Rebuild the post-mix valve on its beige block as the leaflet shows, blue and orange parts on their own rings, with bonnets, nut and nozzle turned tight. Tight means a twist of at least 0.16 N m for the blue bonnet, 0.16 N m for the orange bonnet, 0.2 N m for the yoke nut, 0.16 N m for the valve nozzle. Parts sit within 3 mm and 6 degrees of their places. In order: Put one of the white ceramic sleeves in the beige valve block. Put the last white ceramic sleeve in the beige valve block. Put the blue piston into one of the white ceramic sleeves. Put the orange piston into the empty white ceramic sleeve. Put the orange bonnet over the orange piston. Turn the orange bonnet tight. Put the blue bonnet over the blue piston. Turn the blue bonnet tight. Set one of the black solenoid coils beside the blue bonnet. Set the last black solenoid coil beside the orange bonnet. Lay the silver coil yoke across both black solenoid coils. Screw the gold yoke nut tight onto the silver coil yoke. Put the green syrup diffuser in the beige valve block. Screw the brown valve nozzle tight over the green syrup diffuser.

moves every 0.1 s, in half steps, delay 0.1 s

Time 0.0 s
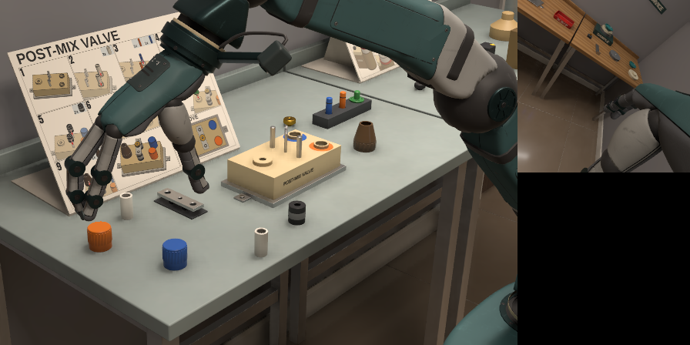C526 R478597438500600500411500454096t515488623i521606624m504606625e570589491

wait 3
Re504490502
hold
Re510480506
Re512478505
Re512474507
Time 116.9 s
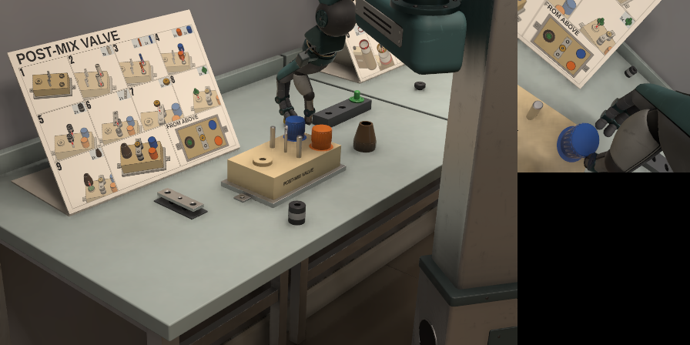C526 R526660646511599492435514575035t510521624i521570625m504570625e545516627

R469500445500486500500t508506500
R495500436500488500500t506509499
R514500467500498500500t502504499
R517498515500508500500t499497500i500503500m500503500
R518500537500512500500m500503500
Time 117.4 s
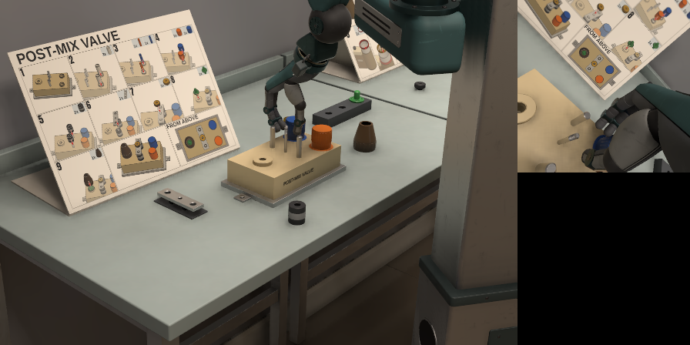C526 R522660635512599493428514568031t517524624i521571625m504571625e539516621

R526502539504506500500m499503500
R521504523526474499500m499500500
R508504506552442495500t499502500i500499500m499499500
R500504494560430489500t500506499i500496499m500498499
R500504492551438483500t500512498i500492499m500497499
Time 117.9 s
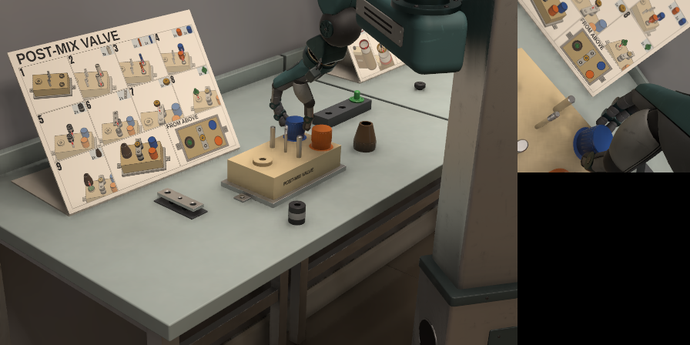C526 R525660641513598512418503557039t515521624i521574625m504575625e541519624

R502502496529462487500t501519495i500488497m500494498
R502502500510488496500t502529491i499483495m500491498
R498500502498502502500t501527491i499482495
R498500504492510504500i499481495m500491498
R498498508478528509500t501527491
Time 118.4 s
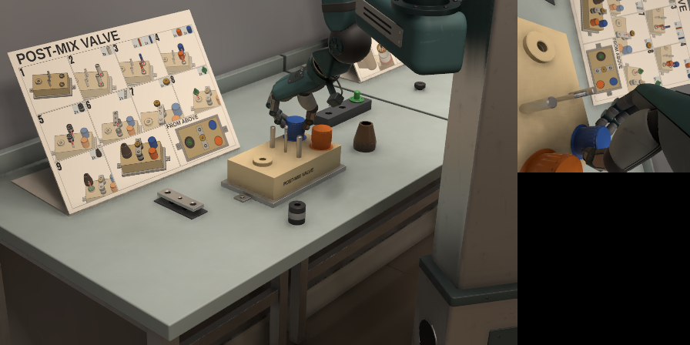C526 R525661641513591538405500532030t517526624i521570625m504572624e538523624

R498496510465546518500m501492498
R501498512461558524500
R503498514463564528500
R507498514465566530500
R509498514470566534500
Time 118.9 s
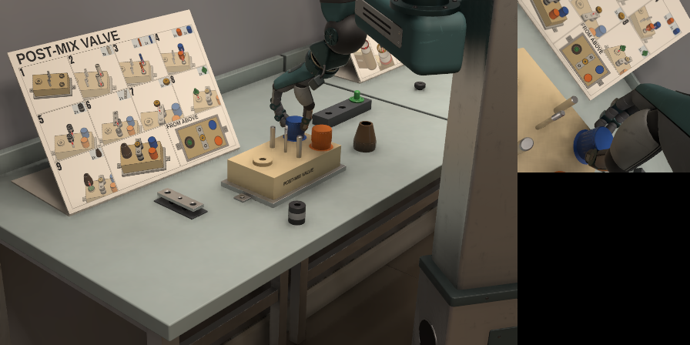C526 R524661641507599509424499565029t512526624i522568625m505572625e541520625

R511498511474566537500t507527491i498485495
R513498511478562537500
R512500509485540525500t510526492i498486496
R510500508
R510498508498508504500t513525492i498487496m499490497
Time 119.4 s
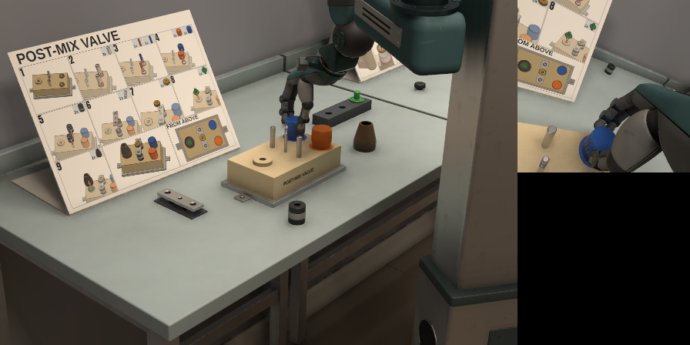C526 R524660641478597492464500593029t510526624i522567625m505574625e543522628

Rt508523492
Rt505521493i498489496
R510498508498502500500t504516495i498492497m500493498
R508498506502494494500t501505499i499497499m500498500
R508498506503486488500t500499500i500501500m500501500
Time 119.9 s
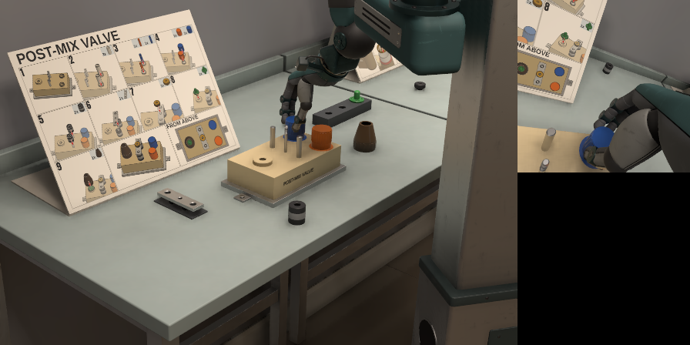C526 R524660642477597492464499593027t516527624i523567625m504573625e543523628

R506498506505480486500t499497500i500502500m500503500
R504498504505480486500t498496500i500503500m500506500
R500500502504486490500i500502500m500503500
R500500500m500498500
hold
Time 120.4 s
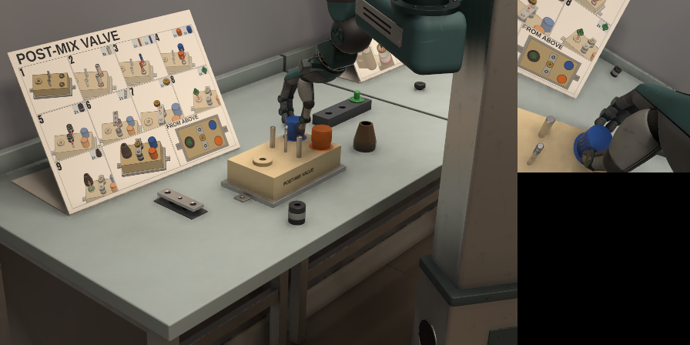C526 R525660642490599494450500587038t516522624i523572625m504577625e544521627

hold
R500482500
R498466500t500495500i500504500m500502500
R500460498504492496500t499495500i499505500
R502462496508484492500m500502500
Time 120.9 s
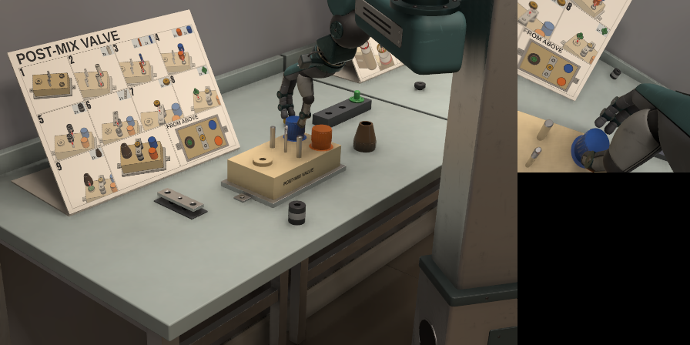C526 R525657642490599494450500587038t516521624i523573625m504575625e544517626

R504464490511476487500i499502500
R505468484513470485500i499501500m500501500
R511472473515468485500
R513476469515468485500
R516482465515468485500
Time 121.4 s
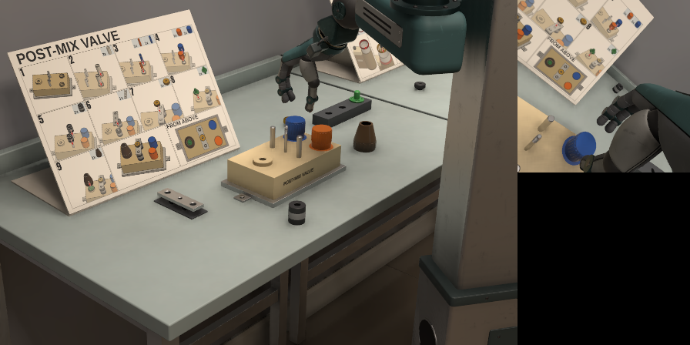C526 R527648638502600505431498572045t515517624i521577625m504577625e545507621

R516486465515468485500
R514492467513472487500
R513494471511476489500
R511500475508482492500
R509504482504488494500
